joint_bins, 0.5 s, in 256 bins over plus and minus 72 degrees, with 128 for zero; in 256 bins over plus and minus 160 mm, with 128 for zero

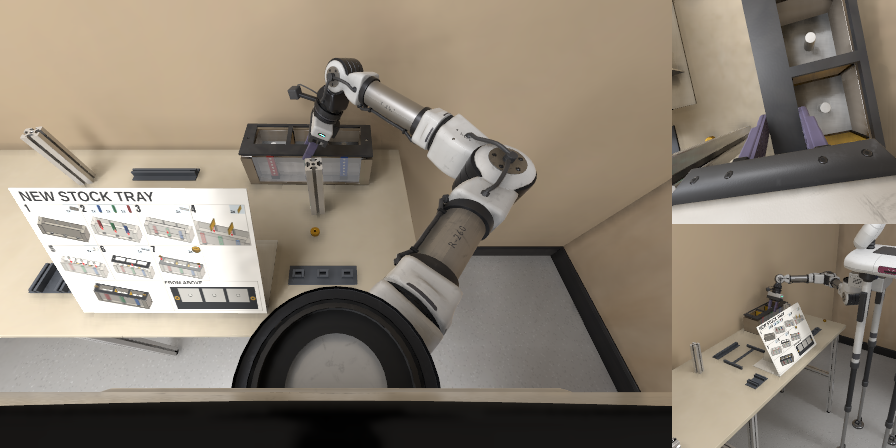R joints 47 89 -88 91 -72 74 -48, 799 78 121, 1 43 -90, 100 -2 1, 41. Torso joints 685. Base. Head 0 57. Camera 240 0 613, 54 0 -84, 0 -100 0

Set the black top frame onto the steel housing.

128 127 127 128 127 127 128 2 128 128 128 128 128 128
